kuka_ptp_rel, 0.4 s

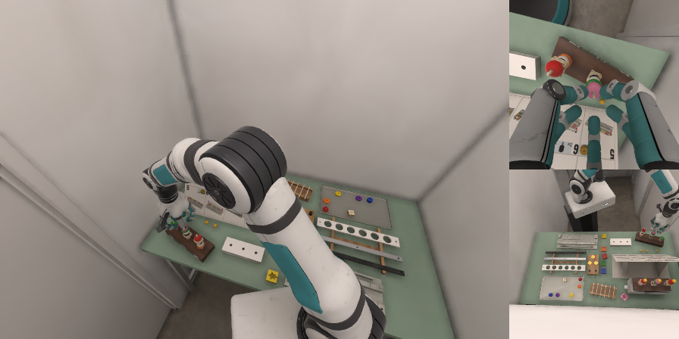R joints -44 35 96 0 49 20, 467 396 177, 0 0 -100, 92 40 0, 36, tips 0 -26 147, 25 -8 146, 15 21 147, -16 22 147, -25 -8 146. Torso joints 780. Base. Camera 22 178 877, 69 -10 -72, -14 -99 0

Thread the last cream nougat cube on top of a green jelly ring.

PTP_REL {A1 0.03, A2 -0.38, A3 -0.12, A4 0.00, A5 0.51, A6 -0.03}
GRIP(36.0)
